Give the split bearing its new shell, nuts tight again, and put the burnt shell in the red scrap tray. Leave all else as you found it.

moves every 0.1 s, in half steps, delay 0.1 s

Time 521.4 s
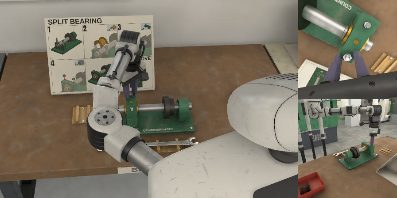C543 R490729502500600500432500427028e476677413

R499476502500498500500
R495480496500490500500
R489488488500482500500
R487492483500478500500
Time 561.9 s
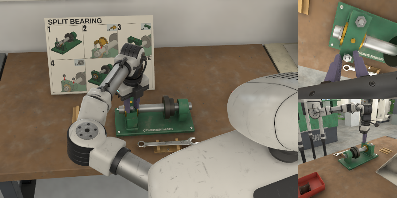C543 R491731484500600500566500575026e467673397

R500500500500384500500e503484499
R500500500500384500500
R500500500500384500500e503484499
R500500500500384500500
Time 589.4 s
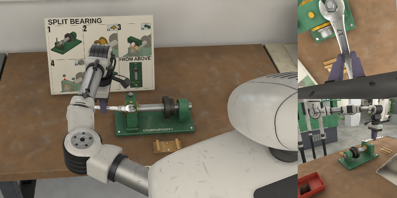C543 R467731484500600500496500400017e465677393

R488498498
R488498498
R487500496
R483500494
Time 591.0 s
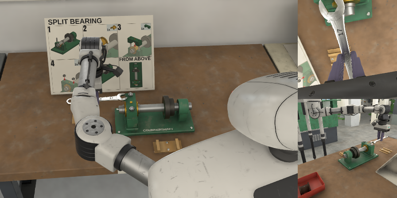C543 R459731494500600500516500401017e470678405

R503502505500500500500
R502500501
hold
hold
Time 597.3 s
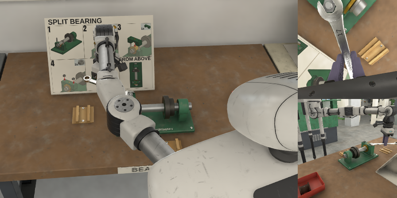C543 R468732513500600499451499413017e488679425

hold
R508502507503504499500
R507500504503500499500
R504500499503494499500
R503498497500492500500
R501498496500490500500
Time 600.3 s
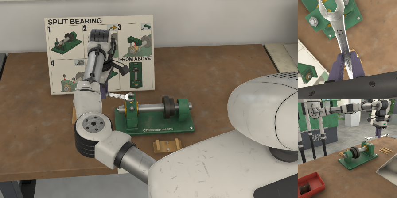C543 R468723490499600500483500402017e468674400

R549500432499484497500
R561500434498482499500
R570502434500482500500e479494447
R575506436500484500500
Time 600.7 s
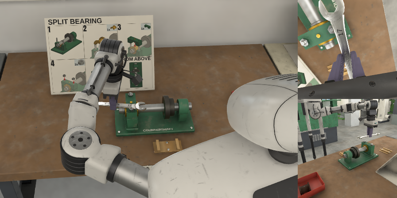C543 R480724477499600500495500400017e463673388

R578506439499486497500
R578506447499488497500e493498477
R575506455499488497500
R571510468
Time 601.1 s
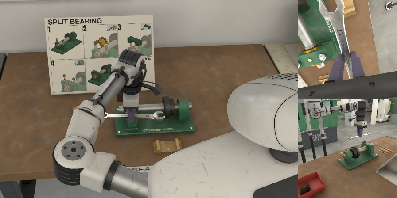C543 R493725467499600500503500400017e461673383

R567516482500494500500
R566528490500496500500e506506521
R567540494
R564548496498498499500
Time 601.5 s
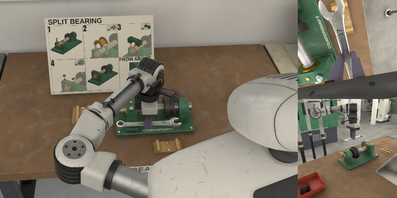C543 R507730463499600500507500400017e461673384

R561550501
R554552503501498498500e510520533
R545552504
R531544502
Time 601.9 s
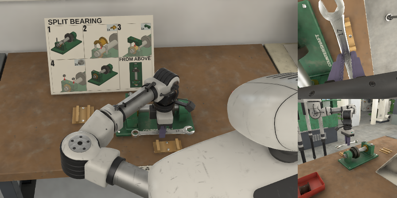C543 R519741463500600500508500400017e464678392

R520538502500498500500
R510530503
R506526502
R504522501
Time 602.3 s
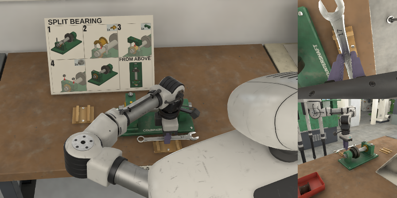C543 R522748463500600500509500400017e465682394

R502522501
R502518501
R500514500
R500510500
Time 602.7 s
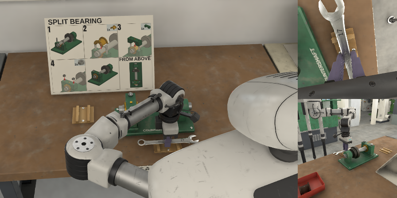C543 R523752463500600500509500400017e465684394

R500508500
R500506500
R500504500
R500502500
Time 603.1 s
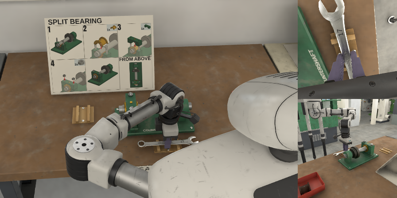C543 R523754464500600500509500400017e465685395

hold
hold
R500500500
R500502500
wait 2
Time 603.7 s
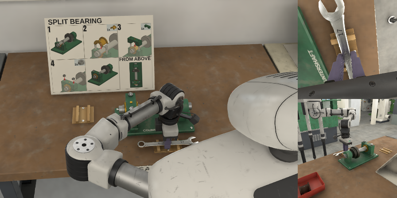C543 R523754464500600500509500400017e465686395

R500500500500500500515
hold
hold
hold
hold
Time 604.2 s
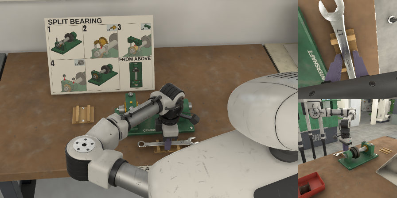C543 R523754464500600500509500400032e465686395

hold
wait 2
R500492500e500488500
R501484498
R500474500
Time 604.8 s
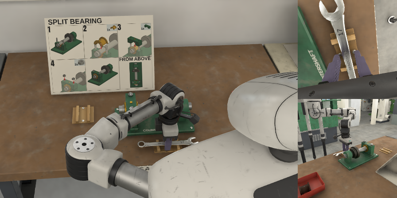C543 R523753463500600500509500400032e465684395

R500470500
R500466500
R499462497500500500505
R496454494
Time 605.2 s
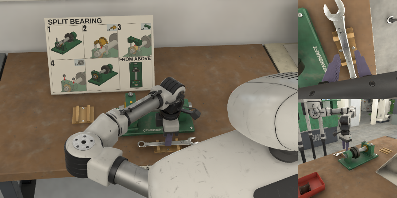C543 R523746463500600500509500400032e465681394

R493446489500500500519e496468486
R484436478500498500500
R473430466500496500535
R465428457500492500500
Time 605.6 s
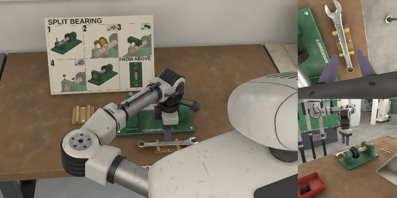C543 R520735460500600500510500401049e464676391

R464430455500492500523e486464439
R464436457500492500500
R464442457498494499512
R459446457498492499500
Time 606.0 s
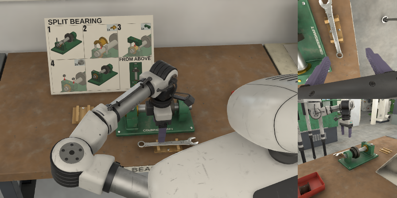C543 R512720450500600501516501401092e460669376

R455452458498492499510
R452456459500492500500e495480437
R454458460500492500509
R455462458500492500500
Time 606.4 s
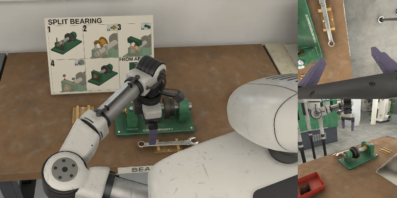C543 R503711442500600501521500402110e459665364

R460470462498492499500
R474482475
hold
R498500499
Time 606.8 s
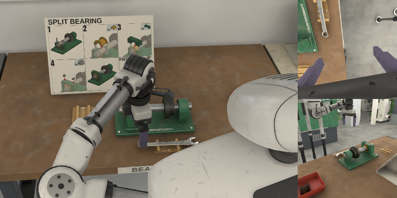C543 R497707437500600500525500403110e459665357

hold
hold
hold
hold
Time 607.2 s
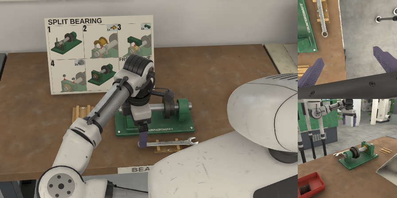C543 R497707437500600500525500403110e459665357

hold
hold
hold
hold
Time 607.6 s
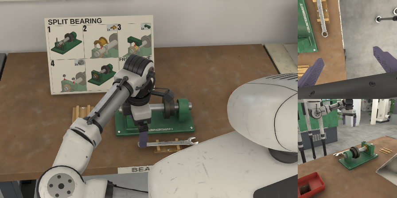C543 R497707437500600500525500403110e459665357

hold
hold
hold
hold
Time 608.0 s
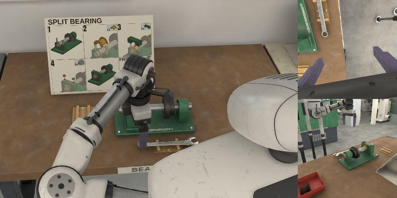C543 R497707437500600500525500403110e459665357

done
